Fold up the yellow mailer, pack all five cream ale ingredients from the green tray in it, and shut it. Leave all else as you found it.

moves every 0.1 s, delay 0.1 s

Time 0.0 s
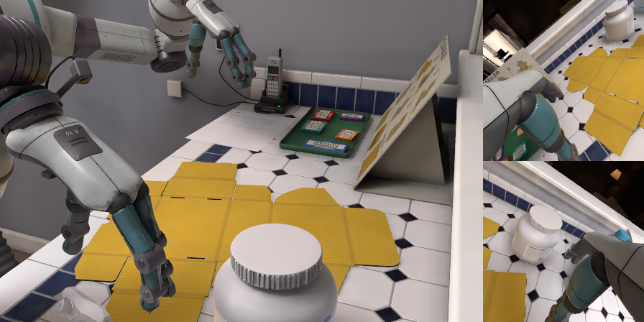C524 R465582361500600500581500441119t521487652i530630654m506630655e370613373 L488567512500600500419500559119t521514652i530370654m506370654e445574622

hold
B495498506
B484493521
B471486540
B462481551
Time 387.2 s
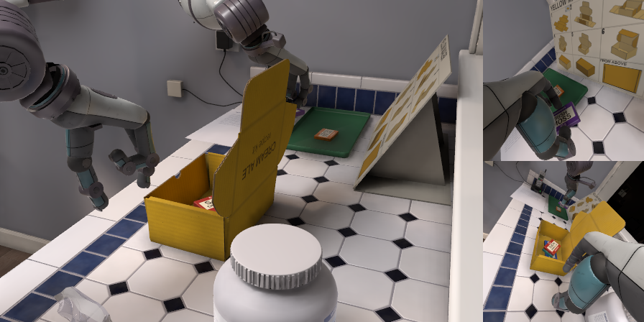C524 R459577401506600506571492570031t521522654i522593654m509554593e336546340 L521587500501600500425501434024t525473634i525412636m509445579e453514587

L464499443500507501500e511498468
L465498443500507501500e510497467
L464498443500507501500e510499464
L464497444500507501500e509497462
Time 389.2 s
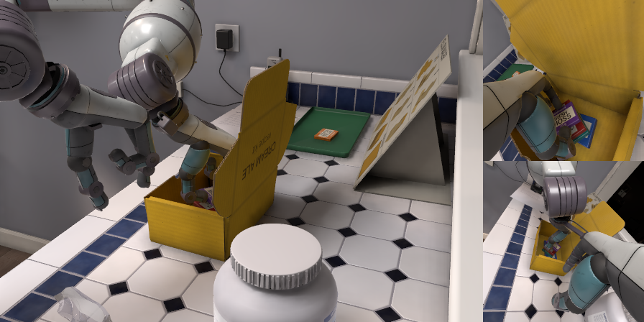C524 R459578401506600506571492570031t521522654i522593654m509554593e336546340 L490607446500600500413500451024t525473634i525412636m509445579e461524544

L500486500t500502500i500498500
L500472501t500503501i500495500m500501505
L498458505t498506506i498493504m500500507e499477509
L497454512500501500500i498493506m500500507e498473517
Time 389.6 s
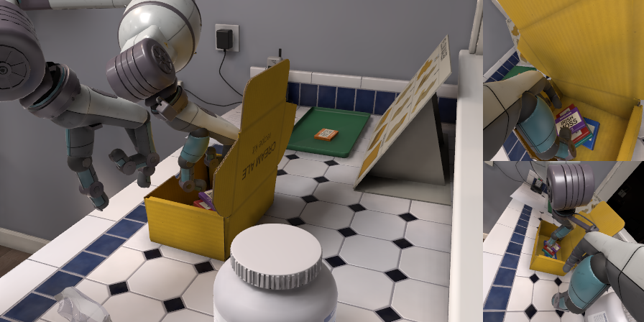C524 R459578400506600506571492570031t521522654i522593654m509554593e336546340 L490597447500600500413500451030t524477636i524407637m509446584e460518546

L504462530500504500500t497503504m500500508e496478536
L513477548500507500500i500499502m500500506e493485556
L521490560500509501500m500500504e490494565
L525497564500511501500m500500502e485499570
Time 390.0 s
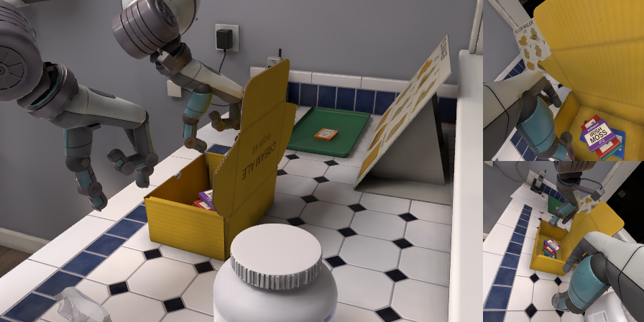C524 R459578401506600506571491570031t521522654i522593654m509554593e336546340 L496586468500600500408500461035t521480640i523403642m509446592e458511567

L528502563500512500500t502500500e482504567
L530503560500513500500e478505566
L533510558500515500500e477508558
L538510555500516500500e475506554
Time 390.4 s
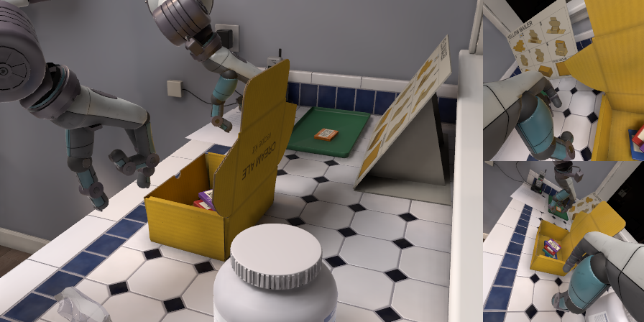C524 R459577400506600506571491570031t521522654i522593654m509554593e336546340 L510588493500600500402500481035t523480640i523403642m509446593e450513594

L540514554500517500500e476511547
L542514552499518500500e477511541
L541515552499518499500e477510537
L542513552499518499500e479508531
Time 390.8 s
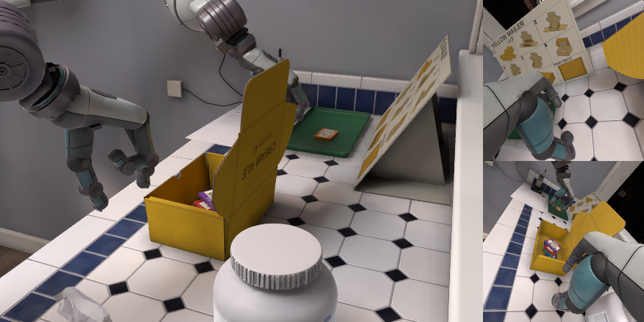C524 R459577401506600506571491570031t521522654i522593654m509554593e336546340 L527594515500600501400500508035t523480640i523403642m509446593e440517612

L541514553499517499500e483508524
L541515553499517500500e487510518
L542513553499518499500e491508512
L542513553499518499500e495507506
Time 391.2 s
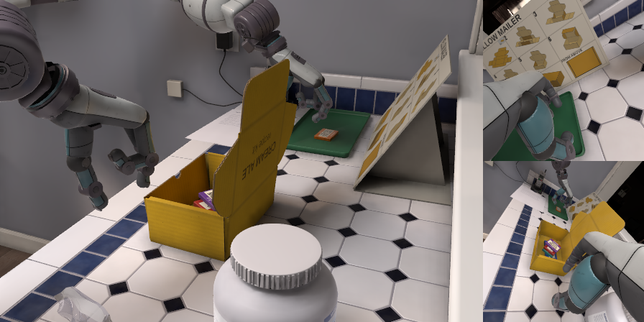C524 R459578401506600506571492570031t521522654i522593654m509554593e336546340 L542599534499600501405499530035t523480640i523403642m509446593e435521619

L539512551499516499500e500508500
L536513546499515500500e504511494
L526509531499511499500
L512504513
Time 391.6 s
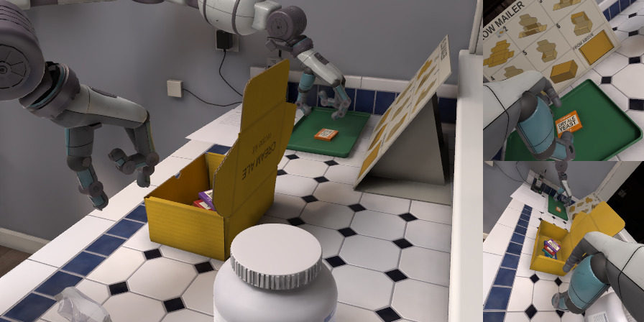C524 R459578401506600506571492570031t521522654i522593654m509554593e336546340 L557604553500600500413500550035t523480640i523403642m509446593e436525618

hold
hold
hold
L500501500
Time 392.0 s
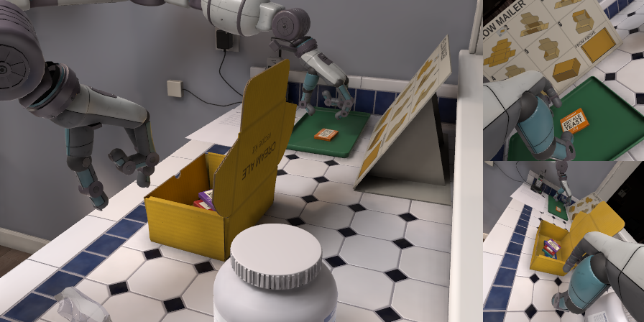C524 R459578400506600506571492570031t521522654i522593654m509554593e336546340 L557604553501600500414501551035t523480640i523403642m509446593e437525618

hold
L500502500
L500501500
hold
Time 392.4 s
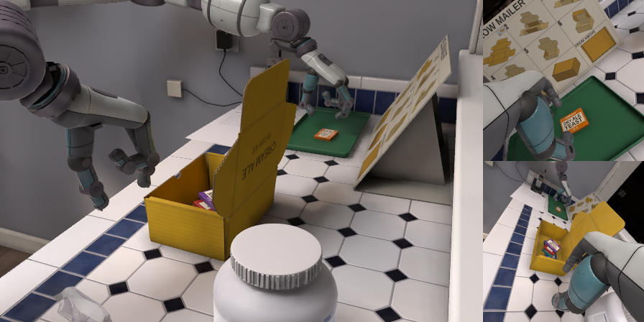C524 R459578400506600506571492570031t521522654i522593654m509554593e336546340 L558604554501600500414501550035t523480640i523403642m509446593e437525618

hold
hold
L500512501t499503504i499498504
L500522501500499500500t498506509i498496508
L499522501t499506512i499494511
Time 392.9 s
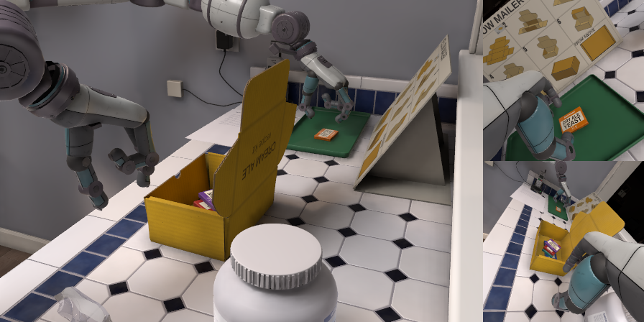C524 R459578401506600506571492570031t521522654i522593654m509554593e336546340 L557609554500600500413500550040t522483644i522401646m509446593e437527617

L500512500t501504508i499496507
L500507500t501501503
L499507500t500501501
Lt499499500
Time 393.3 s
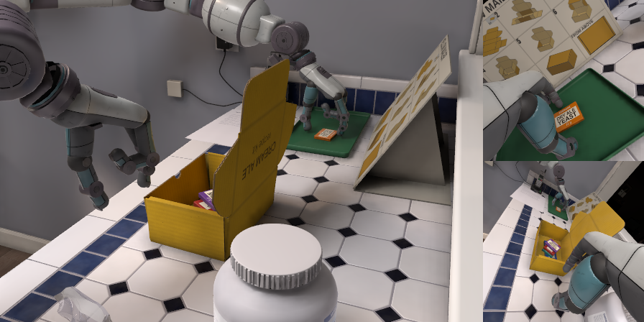C524 R459578400506600506571492570031t521522654i522593654m509554593e336546340 L557613554500600500413501550045t522487652i521396653m509446593e437528616

Lt499500500
Lt499501500
Lt498502500
L501502500t499501499i500502497
L505504498t500497494i501505492
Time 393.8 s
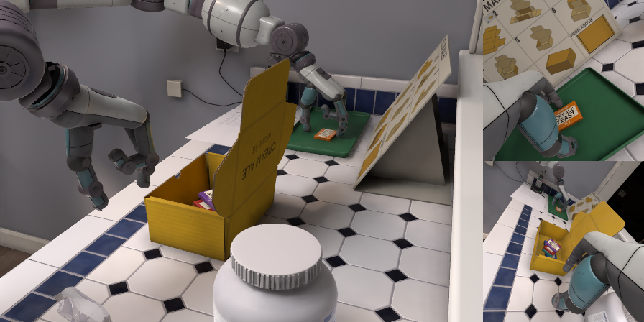C524 R459578400506600506571492570031t521522654i522593654m509554593e336546340 L557613554500600500413500550046t522488652i521397653m509446593e437528616

L508507496t500495492i501505492
L507509497500500500500i501504492
L503509498t501496493i502504492
L500508500t502494490i502504492
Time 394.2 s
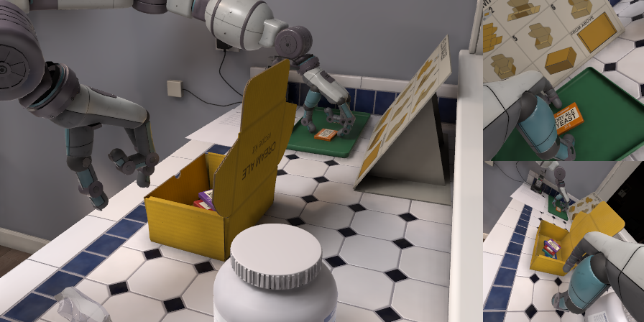C524 R459578400506600506571492570031t521522654i522593654m509554593e336546340 L560616552500600500413500550035t522481642i524406639m509446593e439530613

L500507500t502494490i501504494
L501505500t501495494i500504497e501498499
L501502500t500496497i500504499
L500501500i501505500
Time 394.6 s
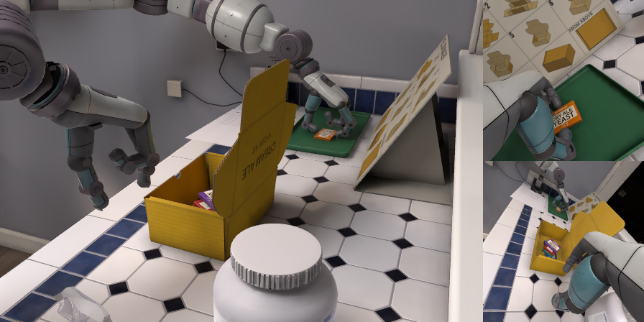C524 R459578401506600506571492570031t521522654i522593654m509554593e336546340 L560618552500600500413500550027t524475634i525410635m509446593e440530613

L499501500t501498500i501505500
Lt500501502i500501500
Lt500499501i500502498m500500498
Lt500498500i500503498m500501496
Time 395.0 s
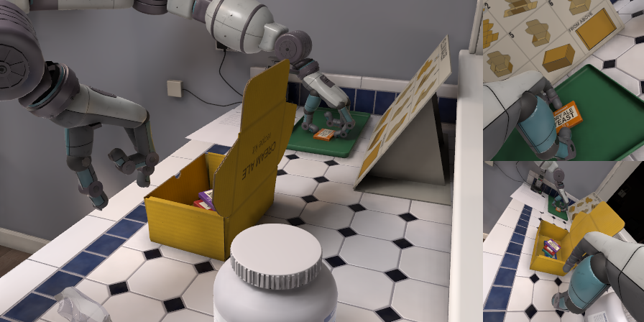C524 R459578401506600506571492570031t521522654i522593654m509554593e336546340 L560618552500600500413500550025t524475635i525412635m509446591e440530613

L500500500
L500496500t501495498i501505500m500500496
L500491500m500500496
L500482500m500500496
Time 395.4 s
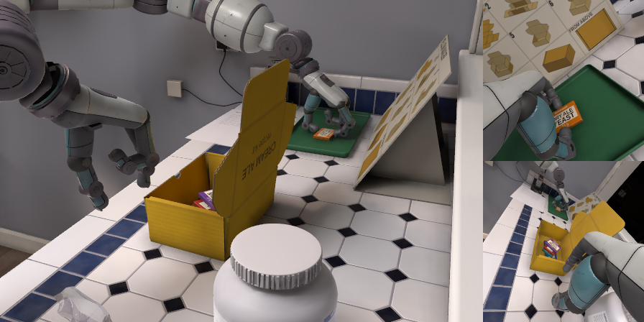C524 R459578401506600506571492570031t521522654i522593654m509554593e336546340 L560616552500600500413500550024t524474634i525413636m509446587e439529613

L500477500t500496498m500500496
L500483500
Lm500500496
hold
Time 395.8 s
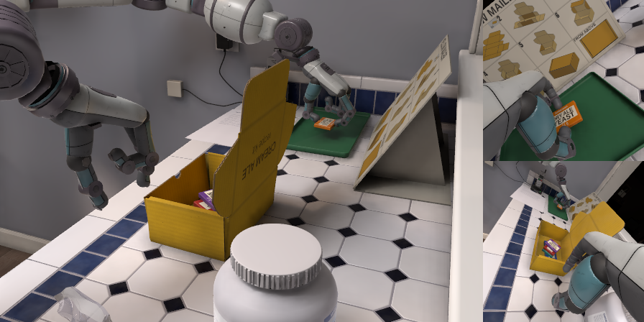C524 R459578400506600506571492570031t521522654i522593654m509554593e336546340 L559610553500600500413500550023t525473633i525412636m509446582e439527615

L501500499
Li501506498m500498498
L500499500
L500498500
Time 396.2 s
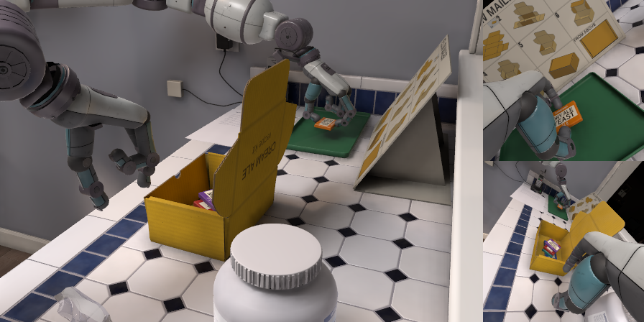C524 R459578401506600506571492570031t521522654i522593654m509554593e336546340 L560610552500600500413500550024t525473633i526412636m509445579e439527615

L500498500
hold
hold
L496475496500509500500
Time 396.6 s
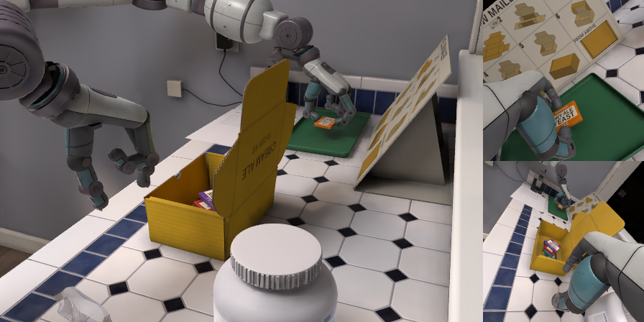C524 R459578400506600506571492570031t521522654i522593654m509554593e336546340 L559609552500600500414500551024t525473633i526412636m509444579e439527615

L490452490500517500500e496487506
L481446480500520500500
L472458469500520501500
L465474457500517501500
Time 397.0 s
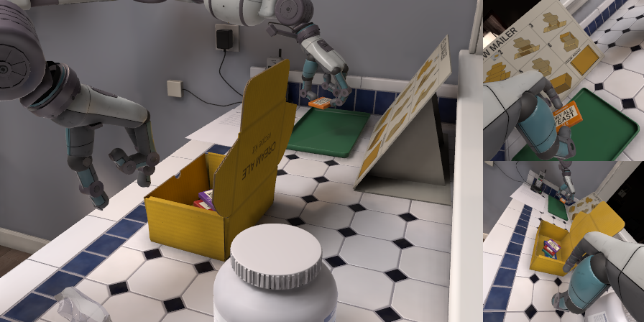C524 R459578401506600506571492570031t521522654i522593654m509554593e336546340 L552590545501600500429501570024t525473633i526412636m509444579e437523618

L460488449500513501500e496494504
L457497447500511501500e498494502
L457497447500511501500e500494499
L456499448500512501500e503498496
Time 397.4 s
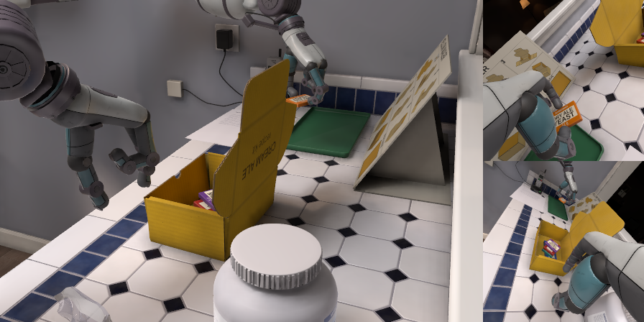C524 R459578401506600506571492570031t521522654i522593654m509554593e336546340 L535587523501600500442500582024t525473633i526412636m509444579e436520618

L457497448499512501500e505499494
L456498447499511501500e507498491
L457498446500511501500e509498488
L460497444500512501500e513495481
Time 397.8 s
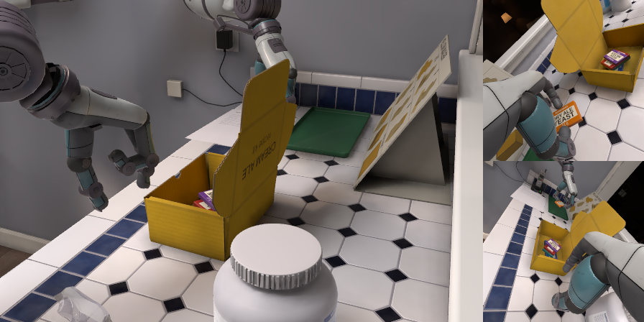C524 R459577401506600506571491570031t521522654i522593654m509554593e336546340 L516585501501600500457500590024t525473633i526412636m509444579e438519615

L462500444500513501500e517498475
L467498441499514500500e519498470
L470501440499515501500e522500463
L474498438499515501500e522499459
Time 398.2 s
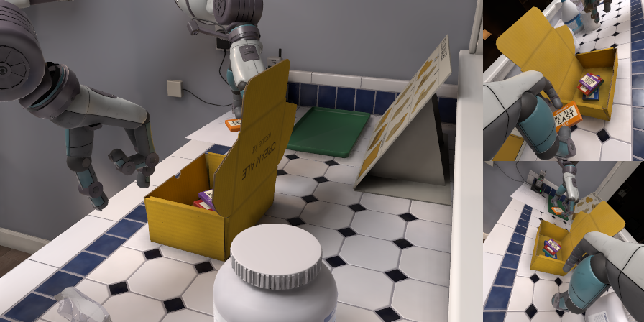C524 R459578401506600506571492570031t521522654i522593654m509554593e336546340 L500585473500600500479500598024t525473633i526412636m509444579e446518602

L475501439500515500500e522500455
L478511443500513500500e520504455
L482523450500510500500
L491535463499505500500
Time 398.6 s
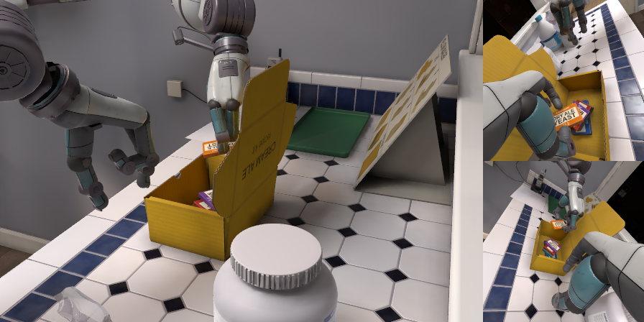C524 R459578400506600506571492570031t521522654i522593654m509554593e336546340 L491592450501600501496499600024t525472633i526413636m509444579e454520583

L498542476499502500500
L501536489e504516487
L501522497e501508496
L500509501e500503500
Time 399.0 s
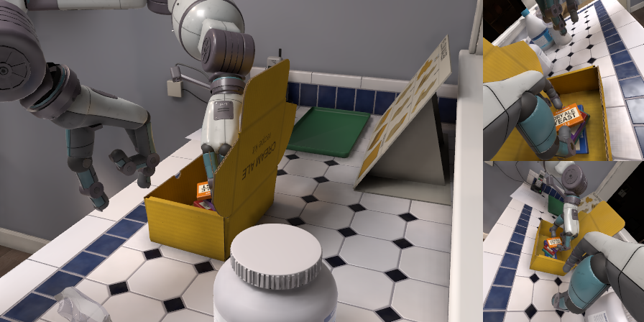C524 R460578401506600506571492570031t521522654i522593654m509554593e336546340 L491604446500600500496500600023t525472633i526413636m509444579e457526576

hold
hold
hold
hold
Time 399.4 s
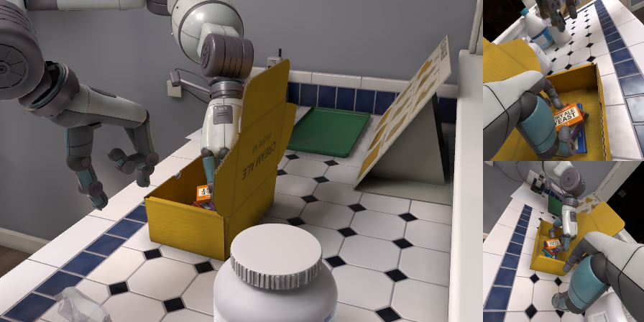C524 R459578400506600506571492570031t521522654i522593654m509554593e336546340 L491605446500600500496500600024t525472633i526413636m509444579e457527576

hold
L500501500
hold
hold
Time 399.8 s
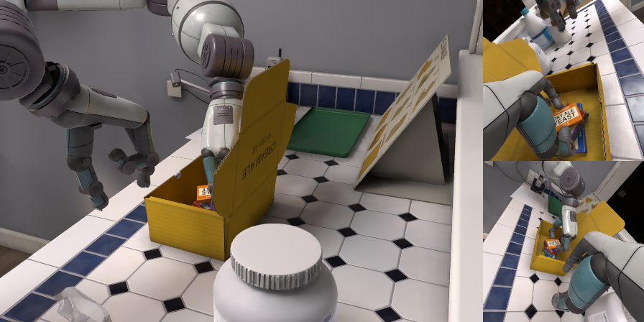C524 R459578401506600506571492570031t521522654i522593654m509554593e336546340 L491605446500600500496500600024t525472633i526413636m509444579e457527576

L501501500
hold
hold
Lt500499500i500503499
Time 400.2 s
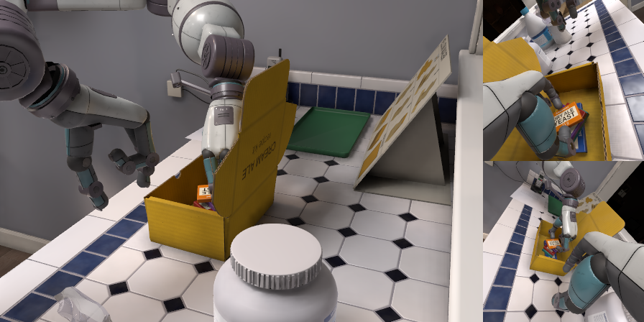C524 R459578401506600506571492570031t521522654i522593654m509554593e336546340 L491605446500600500496500600024t525472633i526413636m509444579e457527576

Lt500501500i500500501
Li500499500
Lt500501500
Lt500501500i500498500
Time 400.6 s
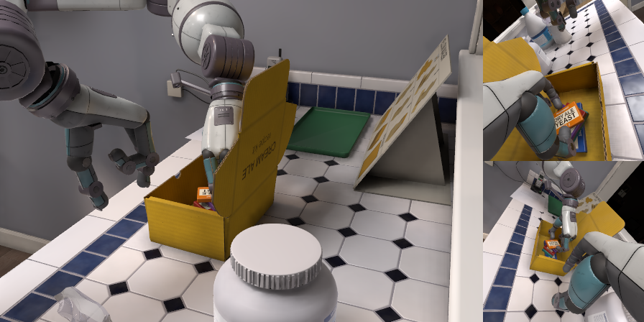C524 R459578401506600506571492570031t521522654i522593654m509554593e336546340 L491605446500600500496500600025t525474633i526412636m509444579e457527576

Lt499504502i499495500m500501506
Lt498507507i498492505m500502509
Lt497505505m500502509
Lt498502503m500500507
Lt499501501m500499505
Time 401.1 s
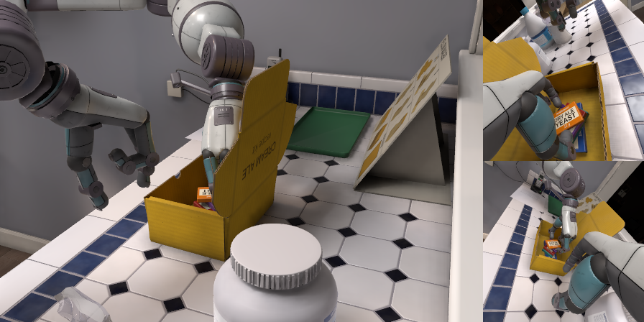C524 R459578401506600506571492570031t521522654i522593654m509554593e336546340 L491605446500600500496500600034t522480639i524404641m509447588e457527576

hold
Lt501500501
L499494500t501500500
L499483500m500500501
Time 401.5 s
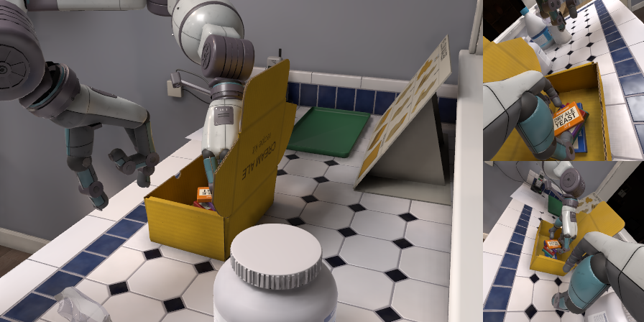C524 R459578400506600506571492570031t521522654i522593654m509554593e336546340 L491604446500600500496500600035t523480640i524404641m509446592e457527577

L499470502
L497460507e497481510
L499458516499503500500e495482515
L504462526499506500500
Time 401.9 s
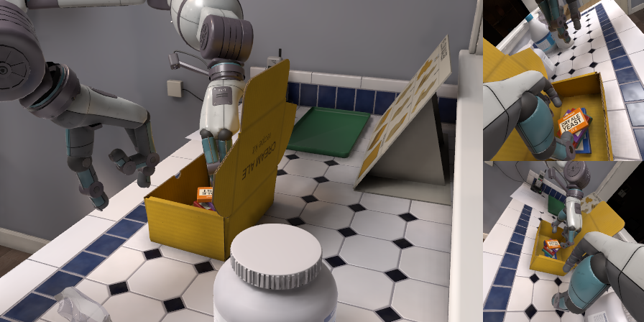C524 R459578400506600506571491570031t521522654i522593654m509554593e336546340 L490589449501600499498501600035t523480640i524404641m509446593e455520581

L510470534498508501500
L515477540498510501500
L518481542498511501500e492503521
L518481542498511501500e492501519
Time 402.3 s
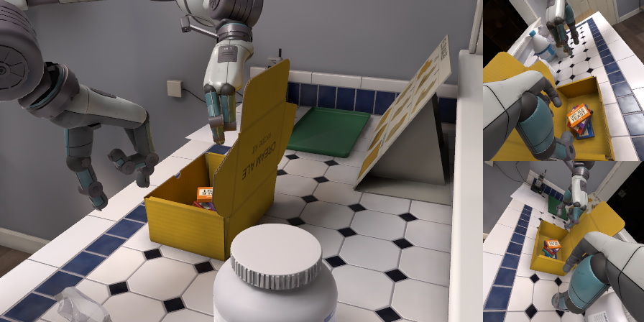C524 R459578401506600506571492570031t521522654i522593654m509554593e336546340 L496578465501600496511504599035t523480640i524404641m509446593e451521592

L517480542498511501500e493501516
L516480542498511501500e493501515
L513485533499509501500
L508493517500505501500
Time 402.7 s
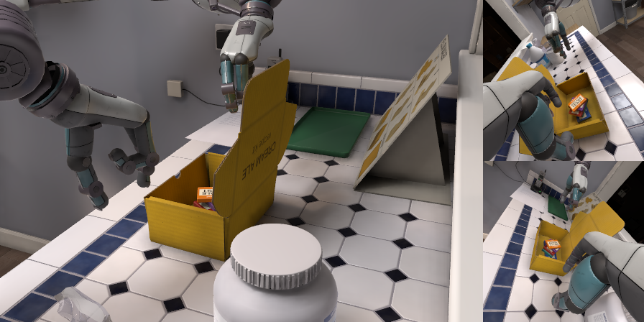C524 R459578401506600506571492570031t521522654i522593654m509554593e336546340 L502570481499600493526507596035t523480640i524404641m509446593e448521599

hold
hold
hold
hold
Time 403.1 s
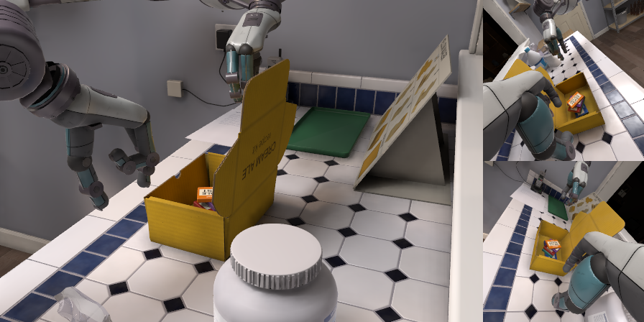C524 R459578400506600506571492570031t521522654i522593654m509554593e336546340 L503569482498600493528507596035t523480640i524404641m509446593e448521599

Li499500501
Lt501503503i499496505
Lt502512510i498486511
Lt500523512i498475511
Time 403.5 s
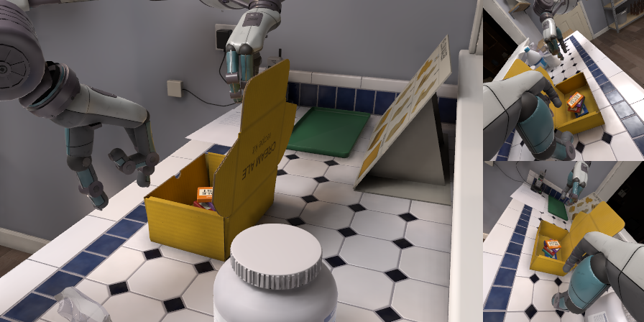C524 R459578401506600506571492570031t521522654i522593654m509554593e336546340 L503569482498600493527507596039t524482642i522400645m509446593e448521599

Lt496526508i499475505
Lt497520502i501487501
Lt500509500i501494499
Lt500504500
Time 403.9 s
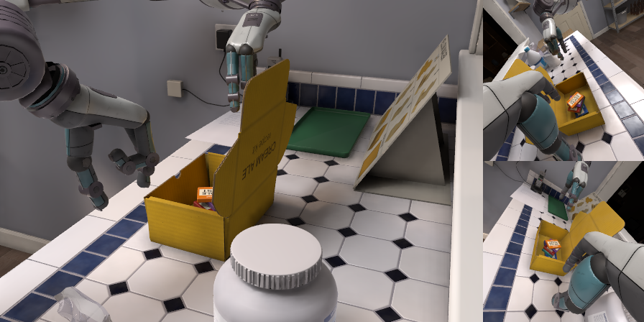C524 R459578400506600506571492570031t521522654i522593654m509554593e336546340 L503569482498600493527507596082t521511652i521373653m509446593e448521598

hold
Li500499500
hold
hold
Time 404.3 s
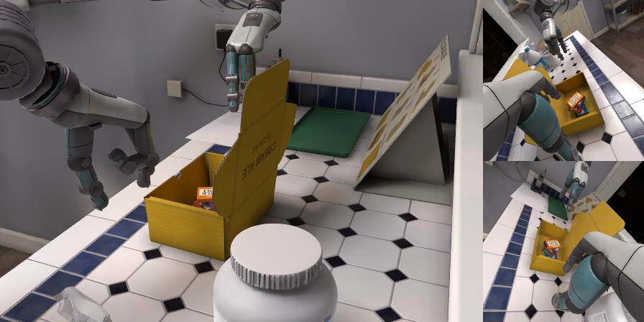C524 R459578400506600506571492570031t521522654i522593654m509554593e336546340 L503570482498600493527507596085t521513652i521370653m509446593e448521598

R510490507500489500500 L503495498500508500500t500495501i500502500
R521480515499479501500t500497500i500504500 L506489496500517500500t500491501i500505501
R527475520499474501500t500494500i500506500 L510487493500521500500t500489501i500507502
R528476519499474501500 L514489490501521500500t500490500i500508501e516494460
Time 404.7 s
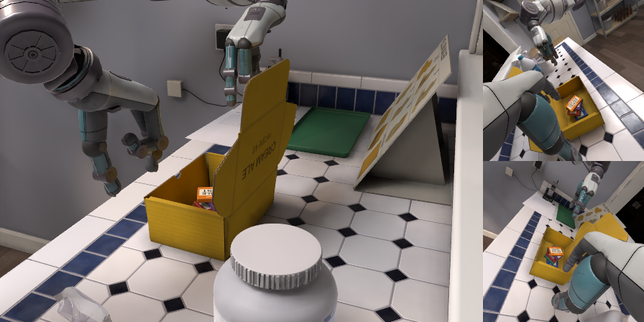C524 R466571405504600506552492585035t521520654i522596654m509554593e350544346 L505566480498600493545507589074t522504653i522375654m509446593e452521591

R531477515499474500500 L519489484501520498500t500490500i500510501e517492452
R535477511498475499500 L522488479500519497500t500490500i500510500e516492447
R540483504497478497500 L525491476500517496500t500489500i500510500e514494444
R544488498496480496500 L528493475500515495500t500489500i500510500e513493440
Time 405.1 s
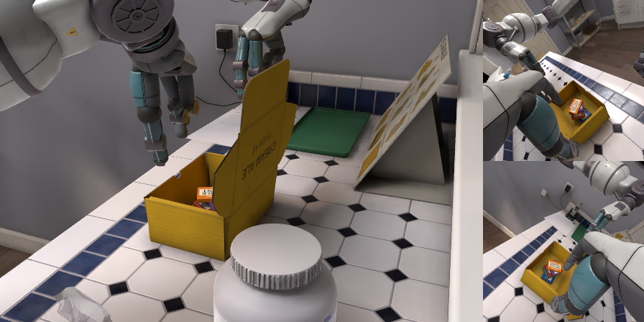C524 R480562410504600506518493598039t521517654i522599654m509554593e373538360 L514561472499600493568506573054t522492653i522389655m509446593e458519570

R546491494496482496500 L530493474500515495500t500496500i500511500e508492436
R543494495496484495500 L526495476500514495500t500497500i500505500e505492438
R526508498496490497500 L514509485500508496500t500497500i500504500e503500465
R507523500 L503523495t500498500i500503500
